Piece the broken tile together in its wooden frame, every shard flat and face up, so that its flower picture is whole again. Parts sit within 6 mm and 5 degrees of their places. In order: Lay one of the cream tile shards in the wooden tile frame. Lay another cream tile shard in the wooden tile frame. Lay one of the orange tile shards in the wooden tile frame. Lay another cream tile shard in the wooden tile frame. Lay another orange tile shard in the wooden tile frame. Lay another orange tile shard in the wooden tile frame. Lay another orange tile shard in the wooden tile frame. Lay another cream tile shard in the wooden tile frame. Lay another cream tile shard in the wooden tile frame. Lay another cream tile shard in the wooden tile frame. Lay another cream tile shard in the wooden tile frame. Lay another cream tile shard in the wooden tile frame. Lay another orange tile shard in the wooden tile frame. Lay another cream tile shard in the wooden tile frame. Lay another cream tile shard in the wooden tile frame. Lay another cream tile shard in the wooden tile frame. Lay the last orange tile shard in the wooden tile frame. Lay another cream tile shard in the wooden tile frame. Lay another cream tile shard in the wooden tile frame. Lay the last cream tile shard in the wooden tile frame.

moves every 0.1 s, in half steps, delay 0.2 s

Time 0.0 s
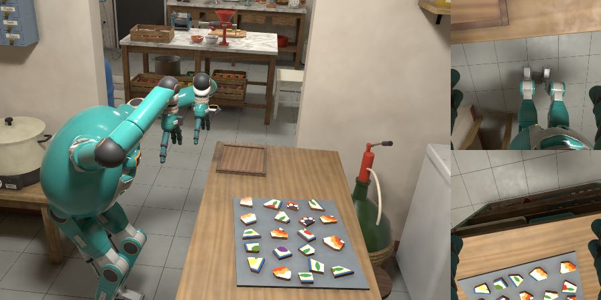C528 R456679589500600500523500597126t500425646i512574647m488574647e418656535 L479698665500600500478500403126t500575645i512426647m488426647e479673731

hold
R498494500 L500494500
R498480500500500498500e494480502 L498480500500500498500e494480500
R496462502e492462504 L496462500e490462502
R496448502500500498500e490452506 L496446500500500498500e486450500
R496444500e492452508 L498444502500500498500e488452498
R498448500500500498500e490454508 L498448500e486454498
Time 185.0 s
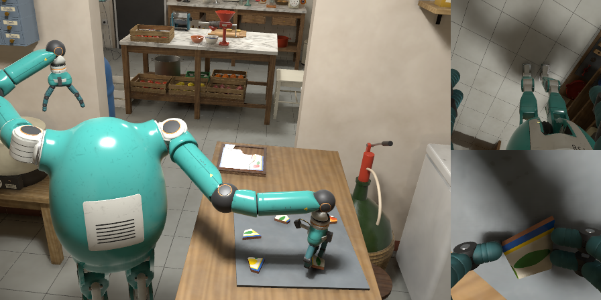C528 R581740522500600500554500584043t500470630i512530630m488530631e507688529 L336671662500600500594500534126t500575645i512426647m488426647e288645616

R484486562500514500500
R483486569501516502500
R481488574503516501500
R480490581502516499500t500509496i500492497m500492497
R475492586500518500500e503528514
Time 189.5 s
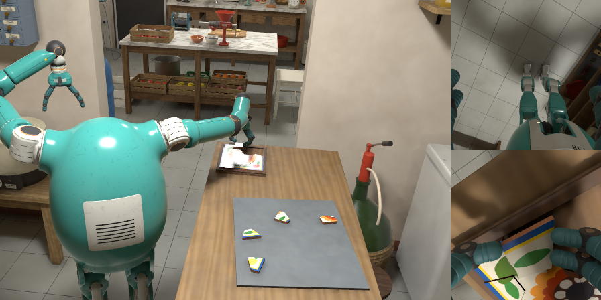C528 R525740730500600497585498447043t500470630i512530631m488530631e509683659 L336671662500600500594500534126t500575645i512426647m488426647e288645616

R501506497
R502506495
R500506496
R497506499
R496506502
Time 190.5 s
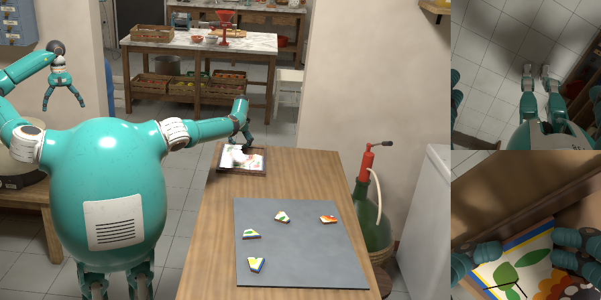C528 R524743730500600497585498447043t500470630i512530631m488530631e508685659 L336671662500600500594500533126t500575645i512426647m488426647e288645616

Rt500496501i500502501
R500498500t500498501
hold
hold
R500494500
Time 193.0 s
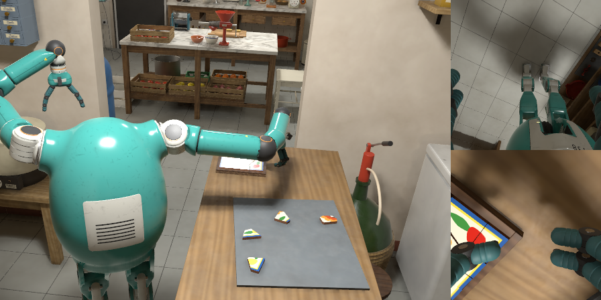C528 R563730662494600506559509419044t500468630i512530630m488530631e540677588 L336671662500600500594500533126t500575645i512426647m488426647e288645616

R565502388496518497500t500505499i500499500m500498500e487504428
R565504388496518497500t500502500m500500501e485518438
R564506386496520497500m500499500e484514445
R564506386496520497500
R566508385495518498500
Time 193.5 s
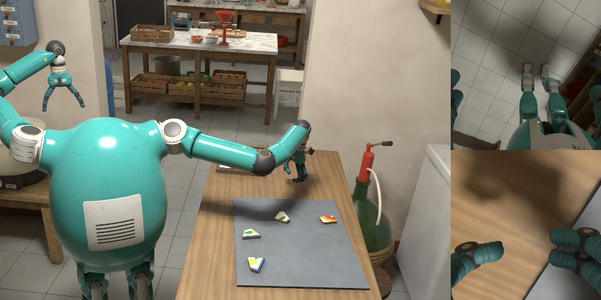C528 R581731630497600505544506410041t500471629i512529630m488529631e536679569 L336671662500600500594500533126t500575645i512426647m488426647e288645615

R565506388496518497500e490504471
R563508389496518497500e493510481
R560512392495518498500
R558516400495518498500
R547518419495514498500
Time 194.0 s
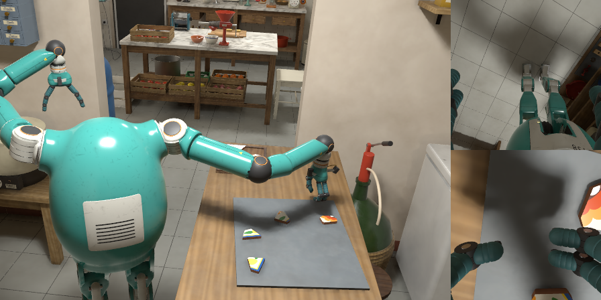C528 R599733599499600502527502404041t500471630i512529630m488528630e534680562 L336671662500600500594500533126t500575645i512426647m488426647e288645615

R534522443497508499500
R523524469499504498500
R510524484497504499500
R504514496
hold
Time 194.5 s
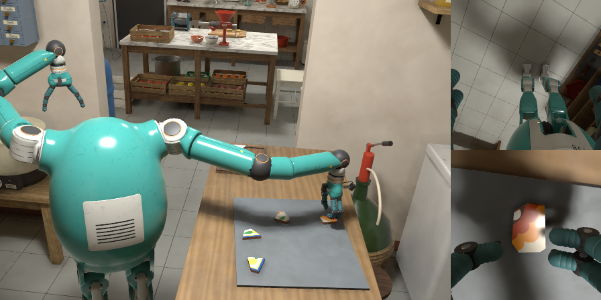C528 R607739585499600500519500402041t500471630i512529630m488528630e535680566 L336671662500600500594500534126t500575645i512426647m488426647e288645616

hold
R497516499500498500500
R496532497
R497532499502498499500
R500522500t500504500i500496500m500496500
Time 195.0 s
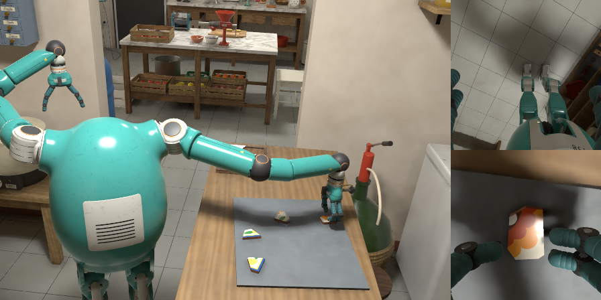C528 R607742585499600500520500402041t500471630i512529630m488528630e535681566 L336671662500600500594500534126t500575645i512426647m488426647e288645616

R500510500t500508500i500492500m500493500
Rt500502499i500498500m500498500
Rt500503498i500498499m500497499
Rt500506496i500496497m500495497
Ri500496498
Rt500508497i500494498m500493497
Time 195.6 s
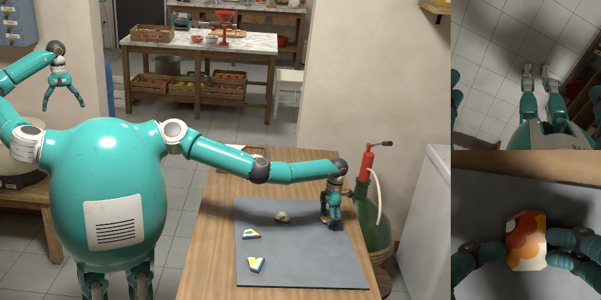C528 R607746585500600500520500402035t500473629i512525631m488526631e535683566 L336671662500600500594500534126t500575645i512426647m488426647e288645616

R500498500m500493498
R500494500
R500490500i500495499
R501488502
R501482502
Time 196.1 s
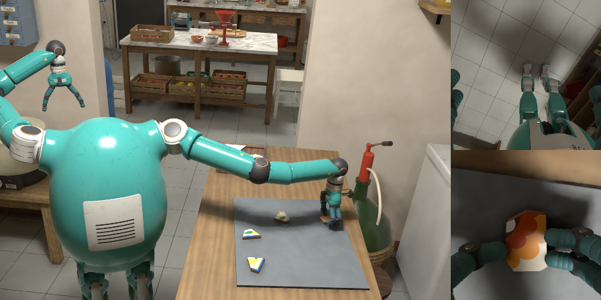C528 R607745585500600500520501402033t500474629i512524630m488525630e535683566 L336671662500600500594500533126t500575645i512426647m488426647e288645616

R499476503500498500500
R495474509500494500500
R491476518500488500500
R485480528500482500500
R478484537500474500500
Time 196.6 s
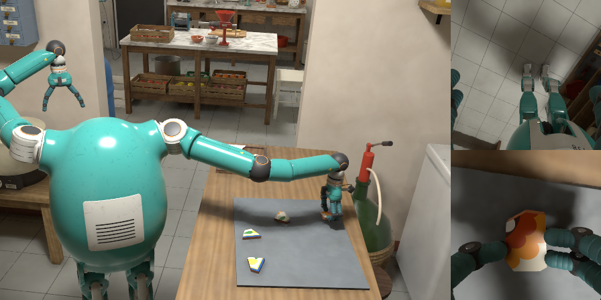C528 R606739586500600500523500403033t500474630i512524630m488525630e535680564 L336671662500600500594500534126t500575645i512426647m488426647e288645616

R473484549500466500500
R470486557500460500500
R466488562500456500500
R462488568500454500500
R460490573501450502500
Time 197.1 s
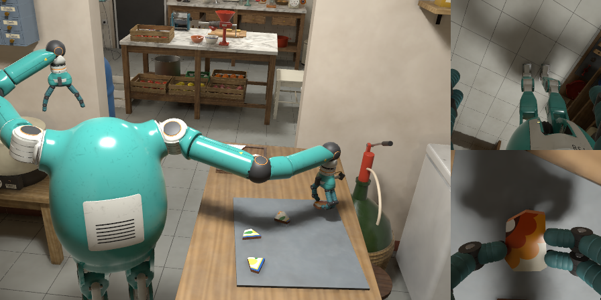C528 R600735599501600500551500414033t500474630i512524630m488524630e534680563 L336671662500600500594500534126t500575645i512426647m488426647e288645616

R458492577501446502500
R456496582500444500500
R454498587500440500500t500509496
R450498594501436502500
R448496597501434502500e513492545
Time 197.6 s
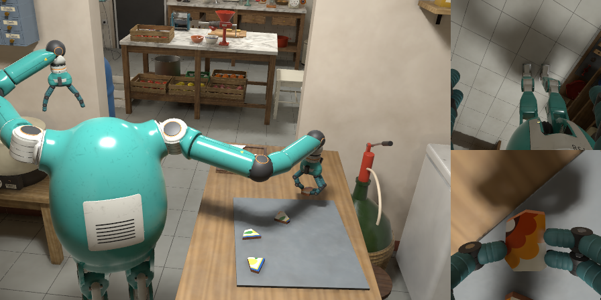C528 R588733620501600500587499450033t500474630i512524630m488524630e536681568 L336671662500600500594500533126t500575645i512426647m488426647e288645616

R446496603500430500500e515488553
R443496606500428500500
R439498611501426502500
R438500613500424500500
R438500613500422500500
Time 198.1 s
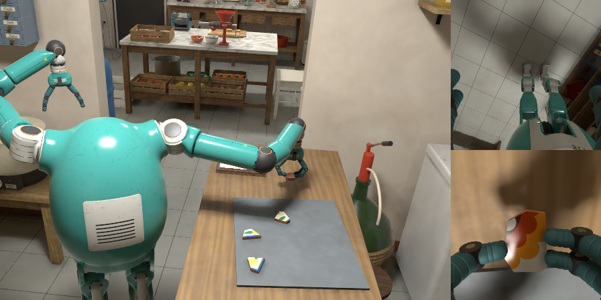C528 R573732648500600500599500514033t500475630i512524630m488525630e539679583 L336671662500600500594500533126t500575645i512426647m488426647e288645615

R437500611501422502500
R439500611501422502500
R440502610502422499500e490478597
R443506602502428499500e484478590 Le501502502
R447508595501436502500
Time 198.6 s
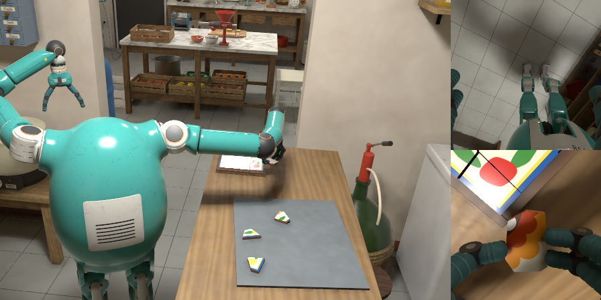C528 R557733675500600499569501573033t500475630i512524630m488525630e539676603 L336671662500600500594500534126t500575645i512426647m488426647e288645615

R452506588501440502500
R458508581502442499500e472502574
R458510577503446501500e469516569
R462514568503454501500e468526562
R469516555502462499500
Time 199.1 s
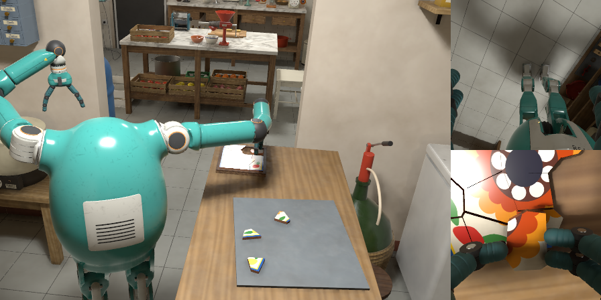C528 R542735703500600499509501600032t500475630i512524630m488525630e531675631 L336671662500600500594500533126t500575645i512426647m488426647e288646616

R479522535500476500500
R489522519500490500500
R496514506502496499500
hold
hold
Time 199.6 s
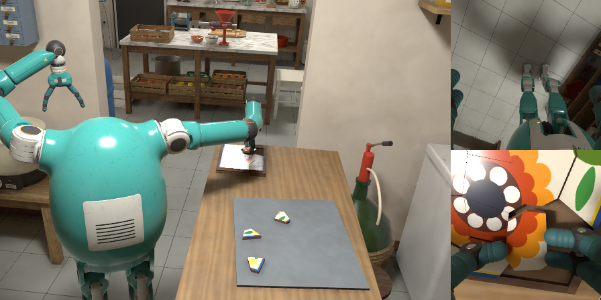C528 R536740713500600500485500599032t500475630i512524630m488525630e526680640 L336671662500600500594500534126t500575645i512426647m488426647e288645616

hold
hold
R501502502500500504500
R503506501503502510500
R503508501
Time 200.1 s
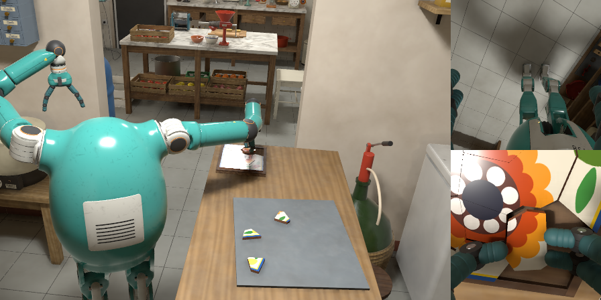C528 R536740714499600500484499599032t500475630i512524630m488525630e526680639 L336671662500600500594500533126t500575645i512426647m488426647e288645615

R502510499501500502500
R499508498
R497508495
R496506496
R498506496
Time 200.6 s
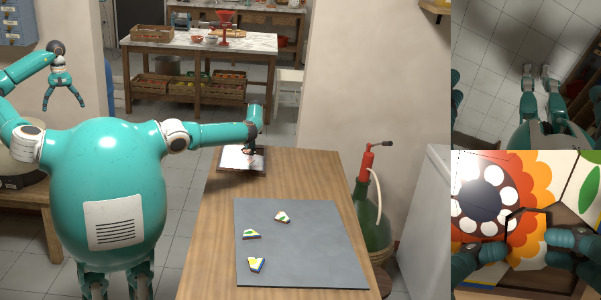C528 R536743713496600502485498599032t500475630i512524630m488525630e526682639 L336671662500600500594500534126t500575645i512426647m488426647e288645615

R499504498t500505498i500496499m500495499
Rt500501500i500499500m500499500
R500502500t500499500i500501500m500501500
Rt500497500i500503500m500503500
hold
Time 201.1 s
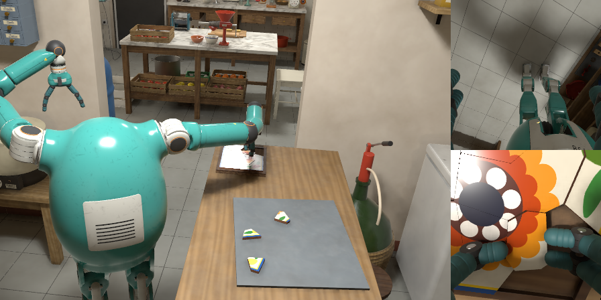C528 R536744713496600502485498599033t500475629i512524631m488525631e526682638 L336671662500600500594500534126t500575645i512426647m488426647e288645615

Rm500502500
Rt500497501
hold
hold
Rt500498501
Rt500498501
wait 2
R500496500
R500490500
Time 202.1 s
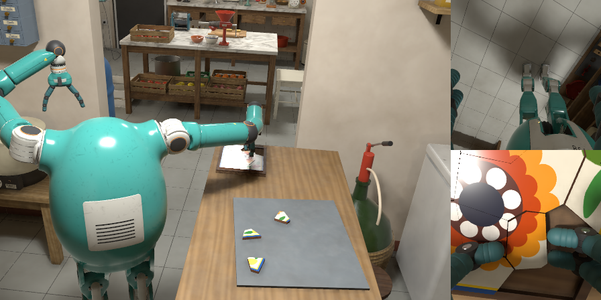C528 R536744713496600501485498599039t500472629i512527631m488527631e526682638 L336671662500600500594500533126t500575645i512426647m488426647e288645615

R502480495504504503500
R503472483505508506500t500501500
R505472464505520511500
R505476446506532513500e536484429
R504482431504540512500e535504413
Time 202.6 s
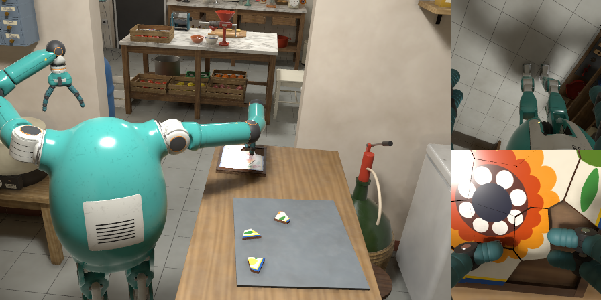C528 R536738709492600505493494600039t500471630i512527631m488527631e530678632 L336671662500600500594500533126t500575645i512426647m488426647e288645615

R506486421501544511500e531516409
R508488411501552511500e526520398
R508488403501558511500t500499500i500501500m500501500
R506488390498564510500
R503488380495570509500i500502500
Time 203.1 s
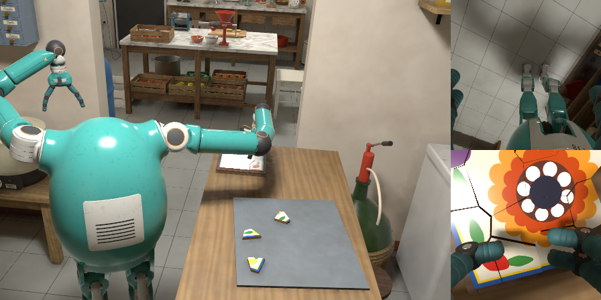C528 R538734687486598513538493592039t500471630i512527631m488528631e538681605 L336671662500600500594500533126t500575645i512426647m488426647e288646616

R504490373494576510500m500501500
R502492368493578508500t500499500m500501500
R502494368492576506500i500501500
R500498369490576507500t500498500i500501500m500502500
R498500369490578507500e446520386
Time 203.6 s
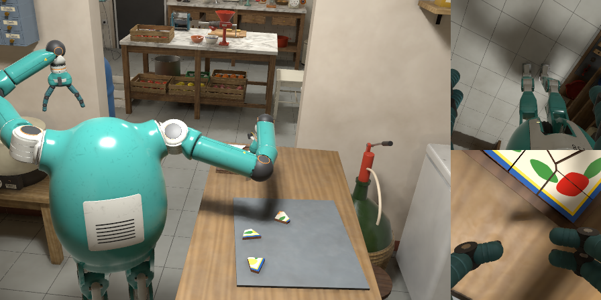C528 R539731652491598518589500546042t500470630i512529631m488529631e534687568 L336671662500600500594500534126t500575645i512426647m488426647e288646616

R496498370491578504500i500501500e435532396
R493500369491578504500e426522400
R493502368489578505500e421504403
R491502368489578505500
R489502369491576504500
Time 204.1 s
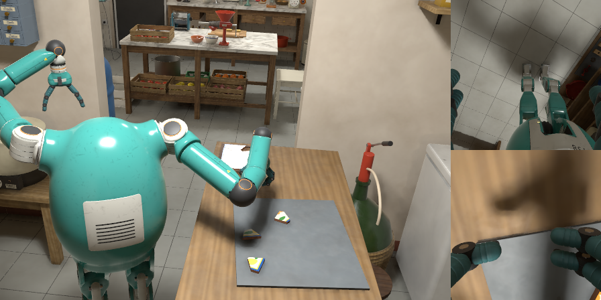C528 R538731615499599514596505473044t500469630i512530631m488530631e516692539 L336671662500600500594500534126t500575645i512426647m488426647e288646616

R490506367491576504500
R491510368489578505500e400520447
R488512372489576505500e402532464
R486516377491572504500e406516468
R488518394491562504500e423504475
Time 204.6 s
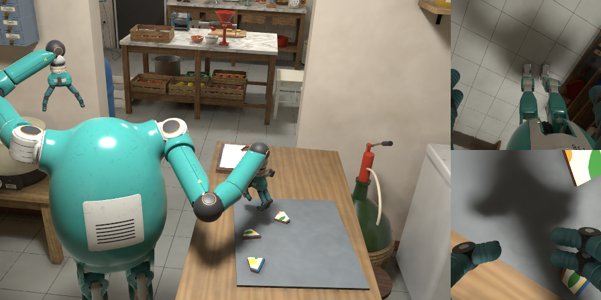C528 R535732583502600506559504419044t500469630i512530631m488530631e494693522 L336671662500600500594500534126t500575645i512426647m488426647e288646616

R489520419493550504500
R495524449496532502500
R498528474498516501500
R497520490498506501500
hold
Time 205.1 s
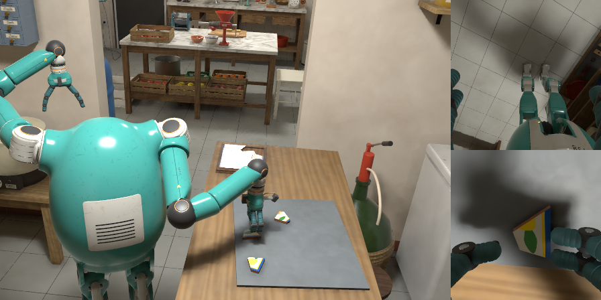C528 R533738560500600501516501401044t500469630i512530631m488530631e474696517 L336671662500600500594500534126t500575645i512426647m488426647e288646616

R500500500
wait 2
R502508499
R502520499500498500500
R502524499
R503522496500498500500
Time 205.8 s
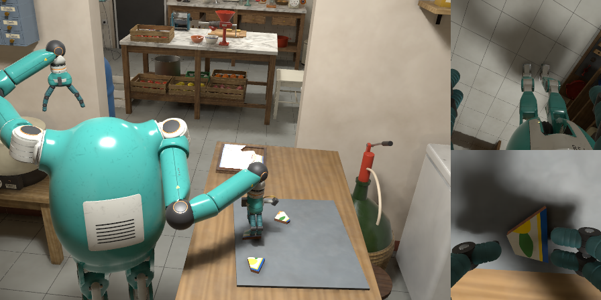C528 R533741559500600500515500401044t500469630i512530631m488530631e472698517 L336671662500600500594500533126t500575645i512426647m488426647e288646616

R501518497
R500512500t500504500i500497500m500497500
R500506500t500506500i500495500m500495500
R500502500i500495500
Rt500501499i500499499m500499499
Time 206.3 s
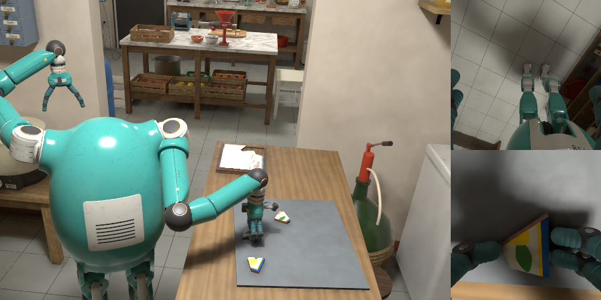C528 R533746559500600500516500401042t500470630i512529631m488530631e472699518 L336671662500600500594500534126t500575645i512426647m488426647e288646616

Rt500503498i500498499m500498499
R500500500
R500498500i500497499m500497499
R500492500
R500488500
R500484500t500503499
R501478502t500504499i500497499
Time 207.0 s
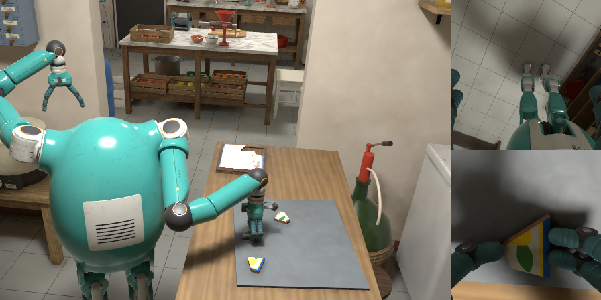C528 R533744559500600500516500401039t500472629i512527630m488528630e472699518 L336671662500600500594500534126t500575645i512426647m488426647e288646616

R502476513500496500500m500497499
R503478525500494500500t500505499i500496499m500496499
R506480539500492500500t500506498i500495499
R509482549500488500500m500495499
R509484558500486500500t500507497i500494498m500494498
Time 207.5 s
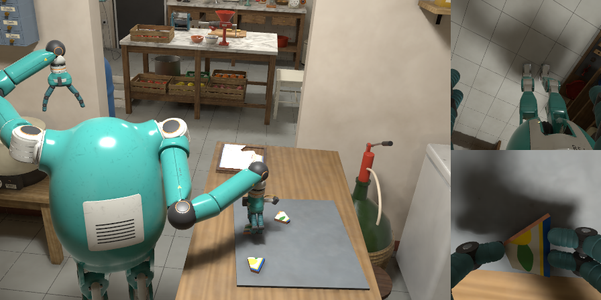C528 R534739562500600500519500402038t500472630i512527630m488528630e477696518 L336671662500600500594500534126t500575645i512426647m488426647e288646616

R507486564500484500500
R507490572500484500500
R509492578501482502500t500508497i500493498m500493498
R510492584501480502500e573510544
R511492586500480500500e575510552
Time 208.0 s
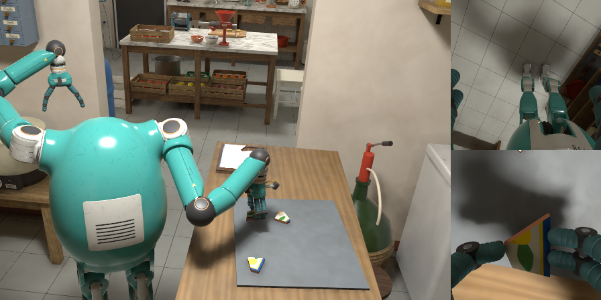C528 R536735578500600500531500405038t500472630i512527631m488528630e490696522 L336671662500600500594500534126t500575645i512426647m488426647e288646616

R510494593500478500500
R508494598502476499500
R509494605502476499500e583476568
R510494611500474500500e585466576
R511496617500472500500
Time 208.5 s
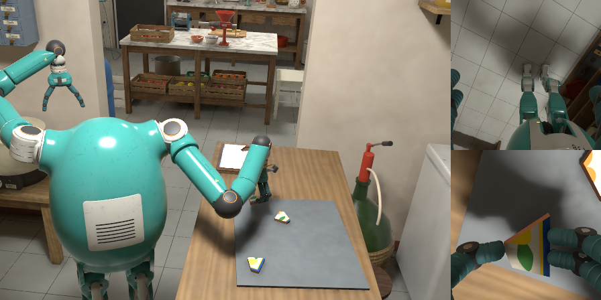C528 R538733605500600500552500414038t500472630i512527631m488528631e516696541 L336671662500600500594500533126t500575645i512426647m488426647e288646616

R513498621502472499500
R513498625502472499500e562476608
R514498627502472499500e557456610
R513498625502472499500e544462612
R514500623502470499500
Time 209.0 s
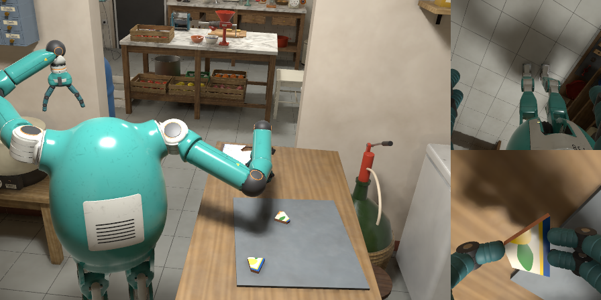C528 R542732639500600500572500431038t500472630i512527631m488527631e534688569 L336671662500600500594500533126t500575645i512426647m488426647e288646616

R512500623502470499500
R512502623500470500500
R509504623502472499500
R510508620502472499500
R510508611502474499500
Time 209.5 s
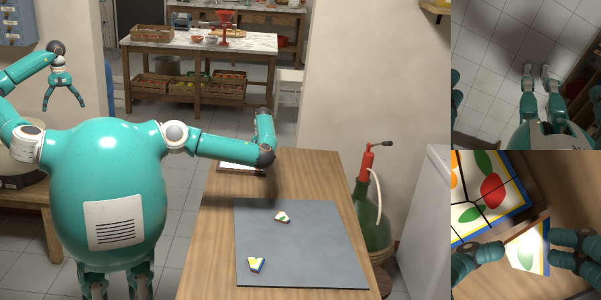C528 R545733673500600499589500453038t500472630i512527631m488527631e539681602 L336671662500600500594500534126t500575645i512426647m488426647e288646616

R510508602503476501500e473498603
R508510589503478501500e469504596
R506512580502480499500e466502586
R506512575502482499500e461506584
R505514573502484499500
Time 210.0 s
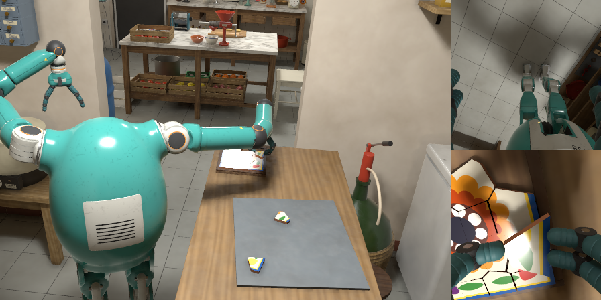C528 R548735698499600499596500473038t500472630i512527631m488527631e533679625 L336671662500600500594500534126t500575645i512426647m488426647e288646616

R502518568502484499500
R500520549502488499500
R497524526500492500500
R498518510
hold
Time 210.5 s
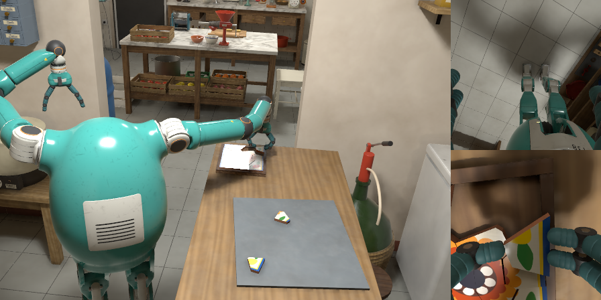C528 R549739717500600500599500487038t500472630i512527631m488527631e519681649 L336671662500600500594500533126t500575645i512426647m488426647e288646616

hold
hold
R498500501501500497500
R498500501500498496500
R498502501
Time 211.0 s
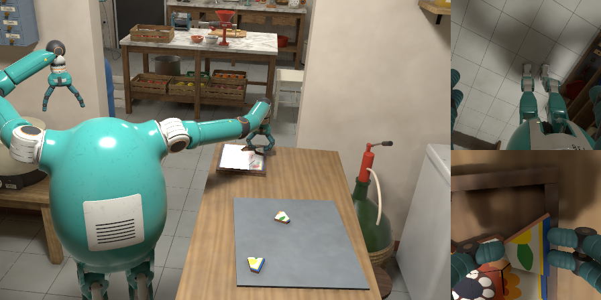C528 R549741718500600500599500488038t500472630i512527631m488527631e519682649 L336671662500600500594500534126t500575645i512426647m488426647e288646616

R500506500
R497508499
R495506498
R495504498
R497506499
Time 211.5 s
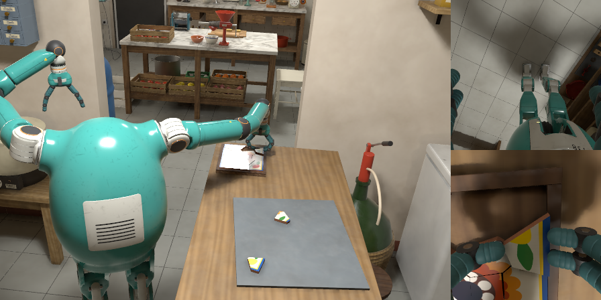C528 R548742718502600500599498489038t500472630i512527631m488527631e519683648 L336671662500600500594500534126t500575645i512426647m488426647e288646616

R499508498
R502508495
R502506495t500504499i500496499m500497499
Rt500500501i500499500m500499500
Rt500498500i500502500m500502500
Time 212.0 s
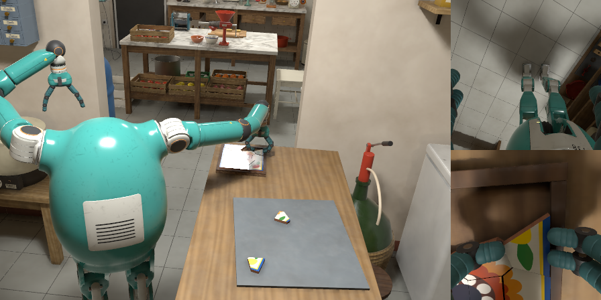C528 R548743717502600500599498489038t500472630i512527631m488527631e520684647 L336671662500600500594500533126t500575645i512426647m488426647e288646616

Rt500497500i500503500m500503500
hold
hold
Rt500498501
hold
Rt500498501
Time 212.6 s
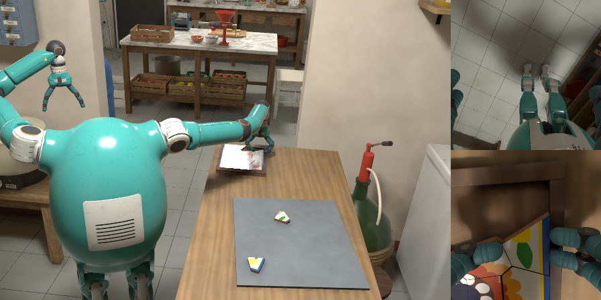C528 R548744717502600500599498489044t500469630i512530631m488530631e520684647 L336671662500600500594500533126t500575645i512426647m488426647e288646616

hold
Rt500498501
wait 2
R500496500t500498501
R500488500
R501478497t500499500
R501470488t500501499
R503470470500496500500
R506474453500494500500
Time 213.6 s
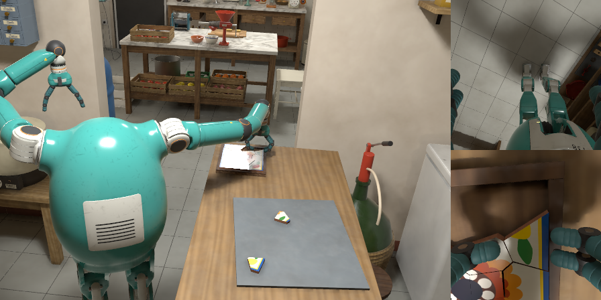C528 R548741716502600500599498489045t500468631i512530631m488530631e521683646 L336671662500600500594500534126t500575645i512426647m488426647e288646616

R508480436500494500500
R508484425500494500500e545484415
R507486419498492501500e538494414
R508488413499492503500t500499500i500501500m500501500e534494412
R510494403499490503500e529500401
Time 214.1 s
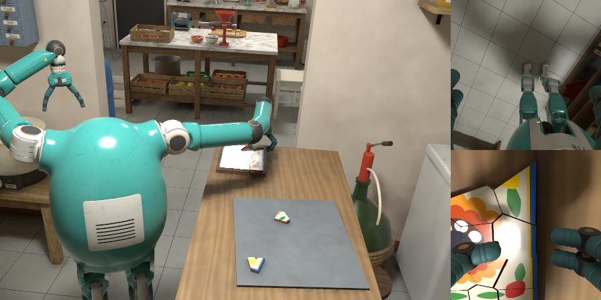C528 R550734700502600501600498495044t500469630i512530631m488530631e534678625 L336671662500600500594500534126t500575645i512426647m488426647e288645616

R514492393498490501500t500500499m500500499
R515494381498490501500t500499500i500501500m500501500
R514492375498488501500t500501500m500499500
R514494370498488501500t500498501i500502500m500502501
R511496369498488501500t500500501i500500499m500500501
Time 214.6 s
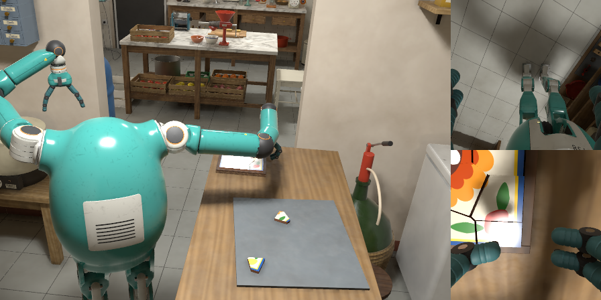C528 R553732672502600501600498505046t500468629i512531631m488531630e539681594 L336671662500600500594500534126t500575645i512426647m488426647e288646616

R512498367498488501500t500498501i500502501m500502501
R514498370498488501500t500498501m500502501
R516500369498488501500
R514502370498488501500t500499501
R513504369499488503500
